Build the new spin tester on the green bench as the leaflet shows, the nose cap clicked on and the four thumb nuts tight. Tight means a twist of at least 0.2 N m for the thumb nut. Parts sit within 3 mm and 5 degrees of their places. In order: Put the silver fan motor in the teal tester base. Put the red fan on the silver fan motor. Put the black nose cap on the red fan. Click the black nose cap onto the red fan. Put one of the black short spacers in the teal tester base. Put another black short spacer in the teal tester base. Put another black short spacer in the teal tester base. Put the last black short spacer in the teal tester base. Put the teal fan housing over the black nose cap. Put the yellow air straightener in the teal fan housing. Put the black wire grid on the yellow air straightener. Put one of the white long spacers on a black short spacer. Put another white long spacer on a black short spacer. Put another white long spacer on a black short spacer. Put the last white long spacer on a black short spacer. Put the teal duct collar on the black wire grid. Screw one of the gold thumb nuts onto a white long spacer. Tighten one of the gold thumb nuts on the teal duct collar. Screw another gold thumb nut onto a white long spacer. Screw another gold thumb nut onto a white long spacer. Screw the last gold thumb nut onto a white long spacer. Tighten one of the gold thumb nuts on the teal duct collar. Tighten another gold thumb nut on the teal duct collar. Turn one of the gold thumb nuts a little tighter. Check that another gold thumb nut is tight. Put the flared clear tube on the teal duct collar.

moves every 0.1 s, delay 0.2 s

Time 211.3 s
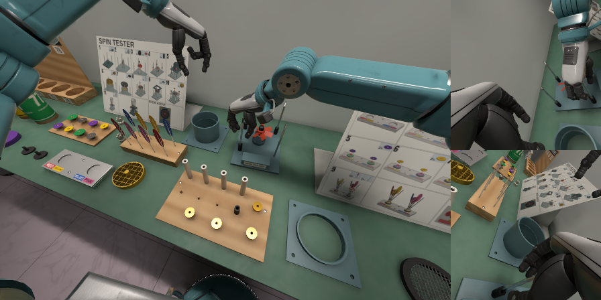C549 R512576337505600501426503567030t516524624i521569625m504569625e589527282 L478540360499600500410500457022t515479625i515427626m507456574e411519304 E512549

R499462500
R500462499
R500467493500498500500
R499475484500496501500
R498487469500491501500e513492491
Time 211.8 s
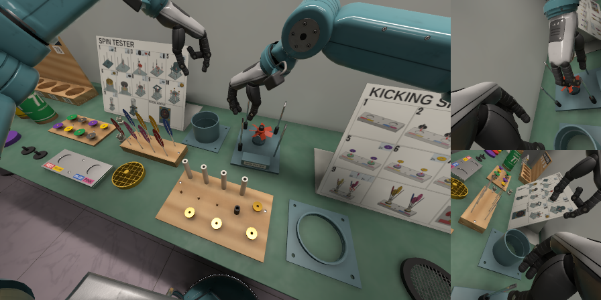C549 R512558337505600501426503567031t516524624i521569625m504569625e588518281 L478539360499600500410500457022t515479625i515427626m507456574e411519304 E512549

R496496456499487501500
R496502450499486501500
R496507449499486501500
R496510452499486501500e516505492
R496512453499486501500
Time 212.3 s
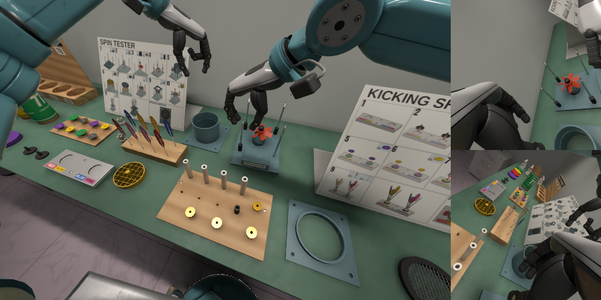C549 R511554318503600502414501552031t516524624i521569625m504569625e595516277 L478540361500600500410500457022t515479625i515427626m507456574e411520305 E512549

R496516454498486501500
R496520456498487501500
R497522461499489501500
R497522467499491500500e505509498
R498522476499493500500
